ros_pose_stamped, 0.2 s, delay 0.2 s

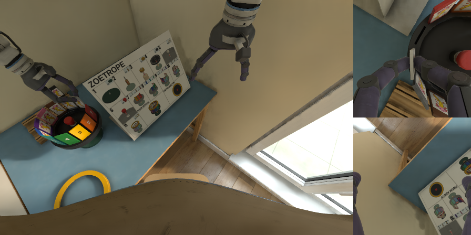R 392 -118 1043, 0 0 -100, 0 100 0, 126, tips 0 -74 146, 0 74 147. L 425 392 907, 0 -35 -94, -99 13 -4, 0, tips 0 8 146, 0 -7 146. Base. Camera 91 1 1328, 50 0 -86, 0 -100 0
right_pose: {position: {x: 0.3917, y: -0.1183, z: 1.0432}, orientation: {x: 0.000, y: -1.000, z: 0.001, w: 0.001}}
right_gripper: {position: 0.1261}
right_thumb: {thumb_x: 0.0000, thumb_y: -0.0744, thumb_z: 0.1461}
right_index: {index_x: 0.0000, index_y: 0.0737, index_z: 0.1467}
left_pose: {position: {x: 0.4246, y: 0.3925, z: 0.9075}, orientation: {x: 0.648, y: -0.741, z: 0.133, w: 0.119}}
left_gripper: {position: 0.0000}
left_thumb: {thumb_x: 0.0000, thumb_y: 0.0080, thumb_z: 0.1455}
left_index: {index_x: 0.0000, index_y: -0.0072, index_z: 0.1459}
base: {forward: 0.0000, left: 0.0000, turn_left: 0.000}

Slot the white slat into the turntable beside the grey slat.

right_pose: {position: {x: 0.3916, y: -0.1181, z: 1.0433}, orientation: {x: 0.000, y: -1.000, z: 0.002, w: 0.001}}
right_index: {index_x: 0.0000, index_y: 0.0736, index_z: 0.1468}
left_pose: {position: {x: 0.4245, y: 0.4142, z: 0.9069}, orientation: {x: 0.737, y: -0.651, z: 0.147, w: 0.103}}
left_thumb: {thumb_x: 0.0000, thumb_y: -0.0024, thumb_z: 0.1407}
left_index: {index_x: 0.0000, index_y: 0.0088, index_z: 0.1379}
